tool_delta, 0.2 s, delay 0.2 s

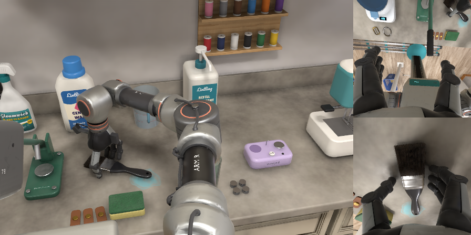R -232 742 792, 1 100 2, 32 -2 95, 71, tips 0 -46 145, 23 44 147, 0 43 146, -23 44 146. L -448 351 555, 0 100 0, 98 0 18, 126, tips 0 76 145, 23 -74 147, 0 -74 147, -23 -74 147. Base. Camera 1670, -1 58 81, 100 1 0

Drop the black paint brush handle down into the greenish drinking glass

R500500501500500500479t500512500i500488500m500488500r500488500 L500500500 B500500500
